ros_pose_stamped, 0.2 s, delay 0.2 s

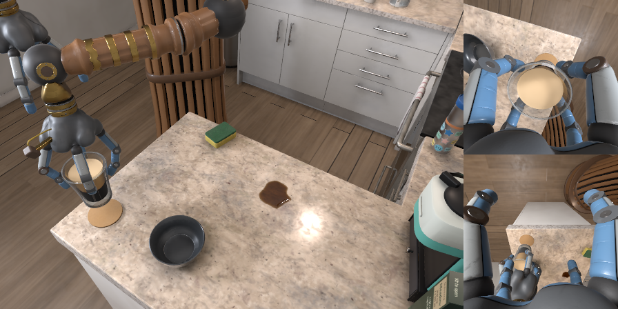R 474 -419 308, 0 0 -100, 0 100 0, 195, tips 0 -110 179, 109 0 179, 0 109 179, -109 0 179. L 700 -320 167, 20 1 -98, 25 -97 4, 83, tips 0 52 179, 53 0 179, 0 -51 179, -52 0 179. Camera 1288 -86 800, -67 15 -72, 21 98 1
right_pose: {position: {x: 0.4741, y: -0.4194, z: 0.3084}, orientation: {x: 0.000, y: -1.000, z: 0.000, w: 0.001}}
right_gripper: {position: 0.1954}
right_thumb: {thumb_x: 0.0000, thumb_y: -0.1096, thumb_z: 0.1789}
right_index: {index_x: 0.1094, index_y: -0.0001, index_z: 0.1790}
right_middle: {middle_x: 0.0000, middle_y: 0.1094, middle_z: 0.1790}
right_ring: {ring_x: -0.1094, ring_y: -0.0001, ring_z: 0.1790}
left_pose: {position: {x: 0.6998, y: -0.3197, z: 0.1669}, orientation: {x: 0.986, y: 0.130, z: 0.101, w: 0.007}}
left_gripper: {position: 0.0834}
left_thumb: {thumb_x: 0.0000, thumb_y: 0.0517, thumb_z: 0.1785}
left_index: {index_x: 0.0532, index_y: -0.0001, index_z: 0.1787}
left_middle: {middle_x: 0.0000, middle_y: -0.0514, middle_z: 0.1789}
left_ring: {ring_x: -0.0515, ring_y: 0.0001, ring_z: 0.1787}

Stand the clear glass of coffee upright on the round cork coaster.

right_pose: {position: {x: 0.4748, y: -0.4183, z: 0.3086}, orientation: {x: 0.000, y: -1.000, z: 0.000, w: 0.000}}
right_middle: {middle_x: 0.0000, middle_y: 0.1093, middle_z: 0.1790}
right_ring: {ring_x: -0.1093, ring_y: -0.0001, ring_z: 0.1790}
left_pose: {position: {x: 0.6997, y: -0.3197, z: 0.1204}, orientation: {x: 0.986, y: 0.129, z: 0.103, w: 0.009}}
left_gripper: {position: 0.0687}
left_thumb: {thumb_x: 0.0000, thumb_y: 0.0362, thumb_z: 0.1735}
left_index: {index_x: 0.0292, index_y: 0.0000, index_z: 0.1717}
left_middle: {middle_x: -0.0006, middle_y: -0.0282, middle_z: 0.1711}
left_ring: {ring_x: -0.0285, ring_y: 0.0009, ring_z: 0.1707}
